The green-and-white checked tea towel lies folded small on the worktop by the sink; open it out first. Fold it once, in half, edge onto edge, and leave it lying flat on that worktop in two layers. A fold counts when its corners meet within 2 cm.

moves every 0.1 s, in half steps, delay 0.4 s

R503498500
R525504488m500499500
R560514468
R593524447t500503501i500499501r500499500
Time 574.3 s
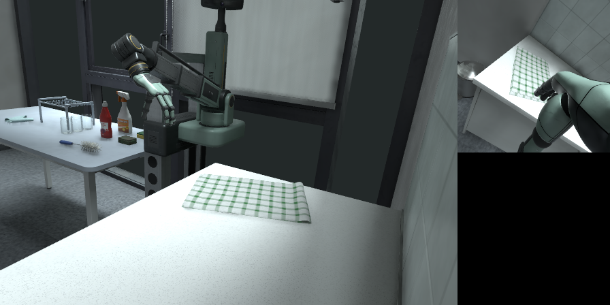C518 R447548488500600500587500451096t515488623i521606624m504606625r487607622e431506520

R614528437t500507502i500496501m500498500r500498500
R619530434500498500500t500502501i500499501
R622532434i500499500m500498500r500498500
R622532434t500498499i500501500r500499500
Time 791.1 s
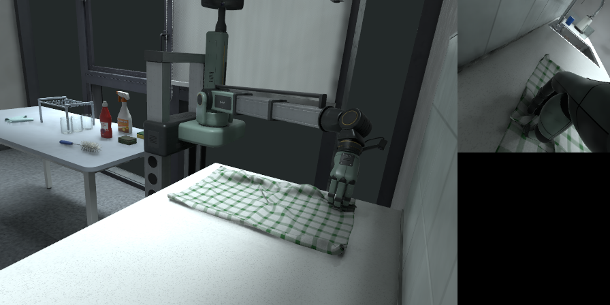C518 R585588436499600499455499411017t515530624i521561626m504562625r487560622e582539484

Rt500506500i500492499m500495500r500494500
R503500503t500506500i500491498m500495500r500494499
R501492501t500507500i500491498m500494500
R501484501t500508499m500494499
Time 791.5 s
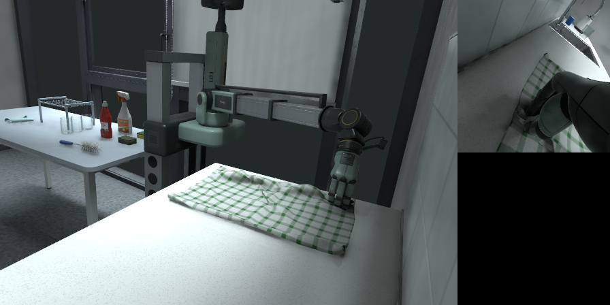C518 R585588437499600499455499411007t515534625i521556627m504555626r487553622e582539485

R500472500t501510497i499494498m500497498
R500462500t502517494i498490496m501495497
R500458500t502523492i498487495m501494497
R500460500t503524491
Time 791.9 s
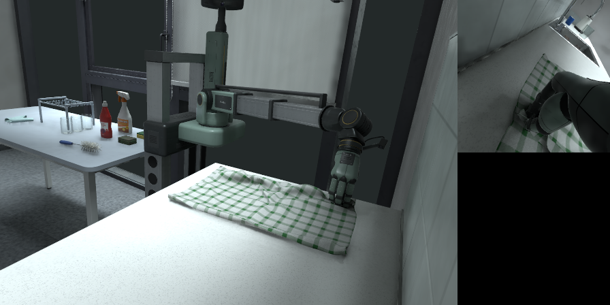C518 R585587437499600499455499411000t514537626i522551626m504550626r487548621e582539485

R501472501
R501482501
Ri496488495
hold
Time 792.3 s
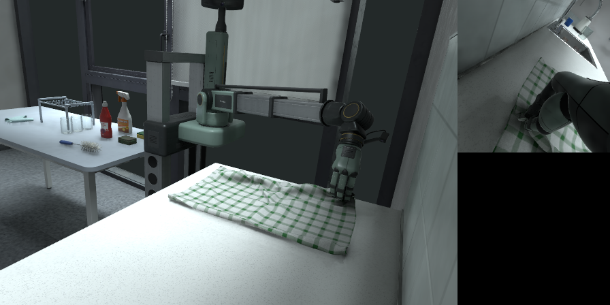C518 R585582437499600499455499411000t515538626i523550625m504549626r487548621e582534485

R500498500
hold
R500500500
R503508503
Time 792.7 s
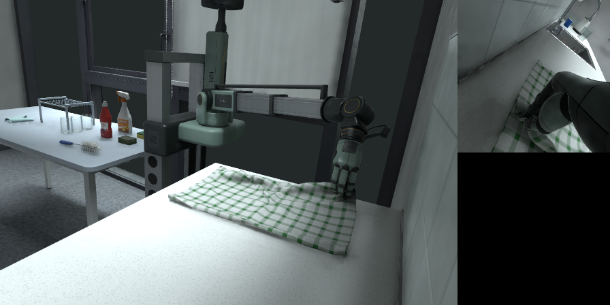C518 R585579437499600499455499411000t514538625i521550626m504549626r487548621e582532486

R506518508
R509528511
R509534514
R508534512
R506532511t503522492
R506522511t503516494i499492497m500498498r500503501
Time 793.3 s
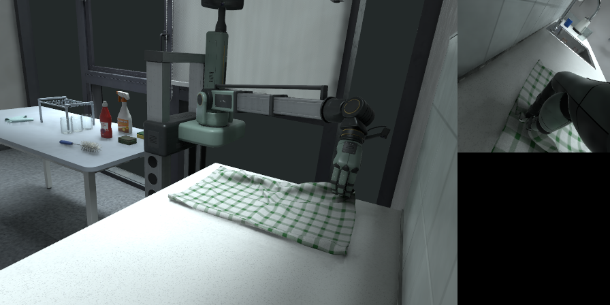C518 R586581438499600499455499411000t514538625i521551626m504549626r487548621e583534486

R506512508t502510497i500496498m500500499
R507504510t501501499i500504500m500506500r500507500
R506502508t501503499i500500499m501502500r500503500
R506500508t501499499i500502499m501505500r500505500
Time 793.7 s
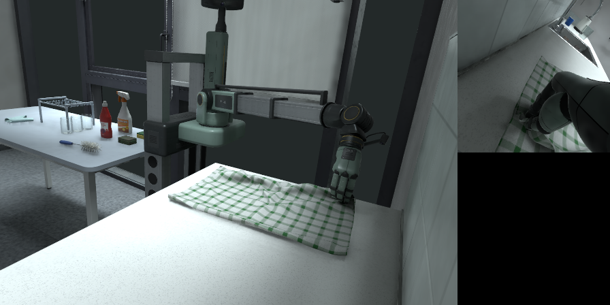C518 R587586440499600499455499411000t514538625i521551626m504549626r487548621e583538488

R504498507t501500500r500502500
R503492506t502496499i500504498m500507500r500505500
R502484504t501493500i499508499m500510500r500507500
R500468503t500490500i500509500m500509500r500510500
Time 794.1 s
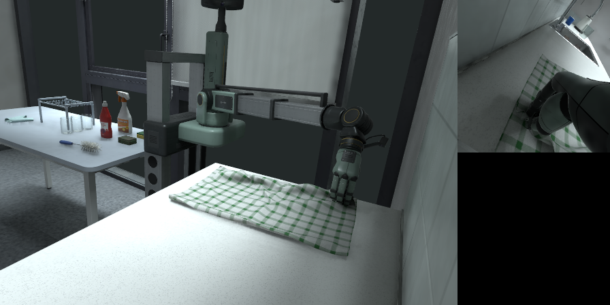C518 R588587441499600499455499411000t514539625i521555626m504553625r487553622e584539489

R499454499t499497500i500502501m500501500r500503500
R491440489t500497500i500502501m500501500r500503500
R485434481t500495500i500504500m500504500r500505500
R485448481t500494500i500506500m500506500r500506500
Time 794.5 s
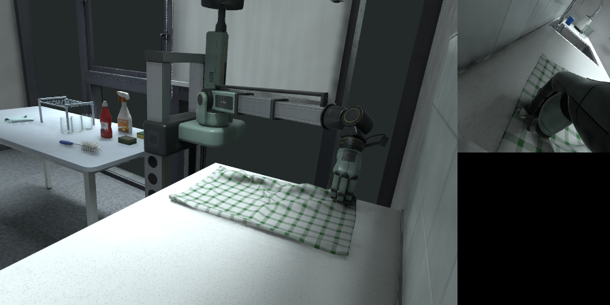C518 R588586442499600499455499411013t516534624i521561624m504562625r487560622e585537490

hold
R497486494t500498500
hold
hold
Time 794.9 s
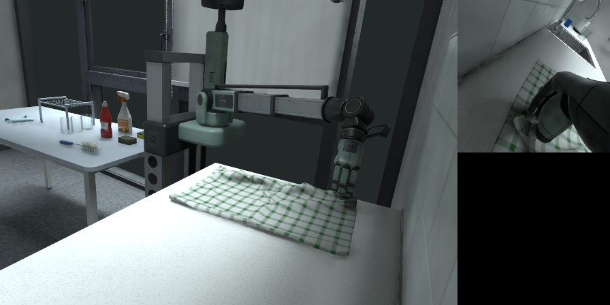C518 R587578440499600499455499411023t515528624i521566625m504566625r487567622e583529488

hold
R501502499t500497500i500502500m500502500r500502500
R504506498
R504510498t500495500i500505500m500505500r500505500
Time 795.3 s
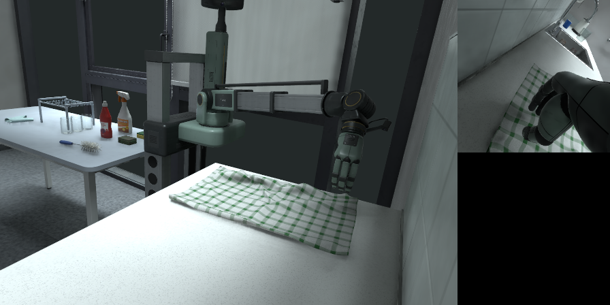C518 R586575439499600499455499411029t515525624i521569625m504569625r487569622e583528487

R506512497t500498500i500502500m500502500r500502500
R506512497t500496500i500504500m500504500r500504500
R506512497t500498500i500502500m500502500r500502500
R506512497t500495500i500505500m500505500r500505500
R504512498t500498500i500502500m500501500r500502500
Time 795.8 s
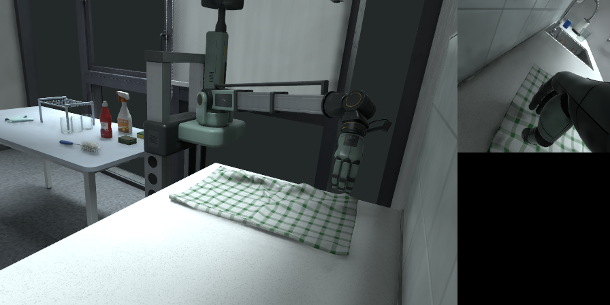C518 R586576439499600499455499411036t515521624i521572625m504573625r487573622e583529487

R504512498t500496500i500504500m500504500r500504500
R504510498t500498500i500501500m500501500r500501500
R506510497t500495500i500504500m500505500r500504500
R504510496t501498500i500501500m500501500r500501500
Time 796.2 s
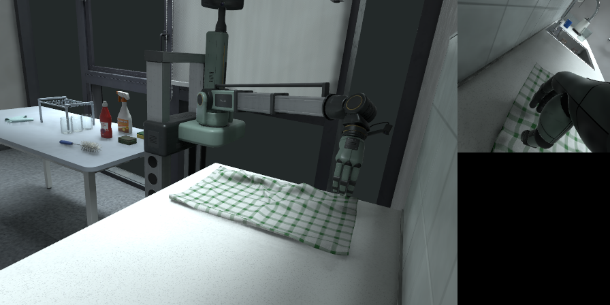C518 R587578438499600499455499411045t515517624i521577625m504577625r487577622e584531486

R504510496501500499500t501496500i500504500m500504500r500504500
R504514496504500498500t500494500i500507500m500506500r500507500
R503524497t500491500i500510500m500509500r500510500
R503538497504500501500t500489500i500510500m500511500r501511500
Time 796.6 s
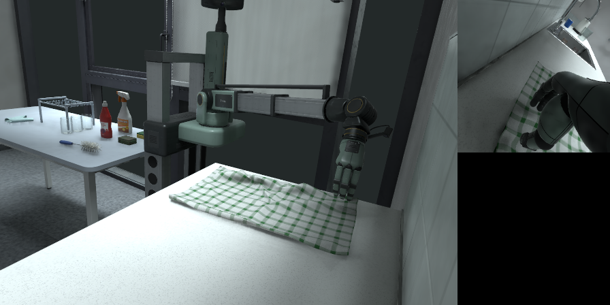C518 R588580438499600499455499411051t514514624i521580625m504580625r487580622e585533486

R501544499i500507500
R501540499t500501500i500499500m500499500r500499500
R498528496t500499500i499500500m500499500r500499500
R495514490i500501500m500501500r500501500
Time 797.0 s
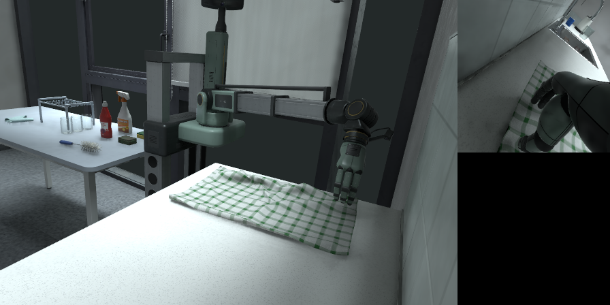C518 R588583437500600501455500411067t515506624i521588625m504588625r487589622e585535484

R492508488500502500500t500494500i500507500m500507500r500506500
R490506485t500499500i500502500m500503500r500501500
R488506483t500497500i500505500m500505500r500502500
R487506482
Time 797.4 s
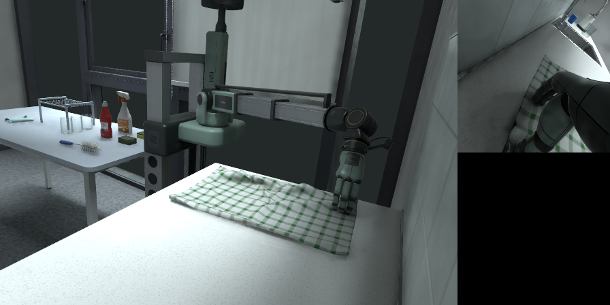C518 R588588437499600501455501411074t515502624i521591625m504591625r488592622e585539484

R488506481t500494500i500508499m500508500r500505500
R488508481503502500500t500496500i500505499m500505500r500502500
R487508482t500494499i500507498m500507500r500504500
R488508483t500491498i501510498m500511500r500506500
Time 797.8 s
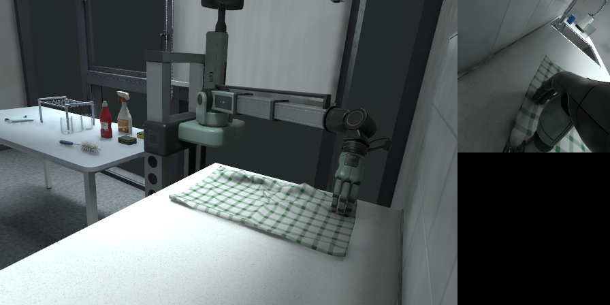C518 R587588435499600501455500411082t515499624i521595626m504595625r488596622e584539482

R490508488t500488497i501511497m500514500r500508499
R494506492t501490497i501507497m500512500
R498494496501500499500t500497499i500499501r500502500
R499478499t500503501i500498501m500502500
